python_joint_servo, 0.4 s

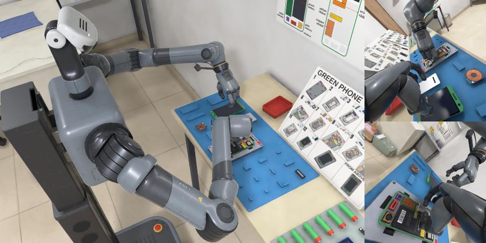R joints 36 47 -52 114 59 -52 -24, 530 -31 32, 23 1 -97, 16 99 5, 4, tips 17 31 108, 25 59 109, 6 44 66, -13 41 59. L joints 44 48 -39 96 89 -72 -43, 583 125 86, 0 0 -100, -11 99 0, 22, tips 17 -19 108, 26 -73 110, 6 -44 75, -13 -40 67. Torso joints 682. Base. Camera 71 -788 981, 23 69 -69, 91 -41 -11
right.servo_j([0.625, 0.825, -0.915, 1.983, 1.029, -0.901, -0.412])
right.gripper.move(0.004)
right.move_thumb(0.017, 0.031, 0.108)
right.move_index(0.025, 0.059, 0.109)
right.move_middle(0.006, 0.044, 0.066)
right.move_ring(-0.013, 0.041, 0.059)
left.servo_j([0.766, 0.845, -0.672, 1.669, 1.556, -1.265, -0.745])
left.gripper.move(0.022)
left.move_thumb(0.017, -0.019, 0.108)
left.move_index(0.026, -0.073, 0.110)
left.move_middle(0.006, -0.044, 0.075)
left.move_ring(-0.013, -0.040, 0.067)
torso.move(0.682)
base.move(0.000, 0.000, 0.000)

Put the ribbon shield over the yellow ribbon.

right.servo_j([0.623, 0.822, -0.917, 1.980, 1.029, -0.898, -0.414])
right.gripper.move(0.000)
right.move_thumb(0.018, 0.035, 0.107)
right.move_index(0.025, 0.054, 0.107)
left.gripper.move(0.023)
left.move_index(0.026, -0.072, 0.110)
left.move_middle(0.006, -0.043, 0.074)
